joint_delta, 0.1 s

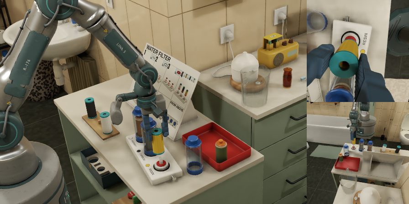R joints -16 30 118 0 31 -78, 482 131 953, 0 0 -100, -100 -8 0, 40. Torso joints 245. Base. Camera 394 -1164 1838, 7 86 -50, 99 -14 -10

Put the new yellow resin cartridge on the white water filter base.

R501513495500492499490 B500500500
